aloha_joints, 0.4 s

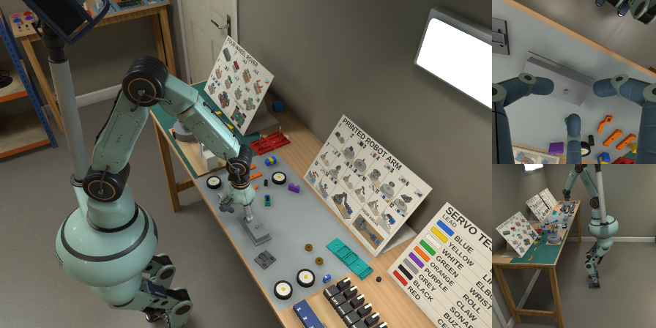R joints 30 16 122 9 35 -122, 337 -199 945, 2 1 -100, 9 100 1, 50, tips 0 -34 136, 28 16 134, -28 16 134. Torso joints 278. Base. Camera -54 -954 2008, 34 63 -70, 88 -48 -1
[0.532, 0.274, 2.128, 0.152, 0.618, -2.135, 0.35, 0.000, -0.034, 0.136, 0.028, 0.016, 0.134, -0.028, 0.016, 0.134, 0.278, 0.000, 0.000, 0.000]

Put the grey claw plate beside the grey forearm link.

[0.718, 0.478, 1.885, 0.146, 0.680, -2.583, 0.35, 0.000, -0.033, 0.135, 0.029, 0.016, 0.133, -0.029, 0.016, 0.134, 0.278, 0.000, 0.000, 0.000]
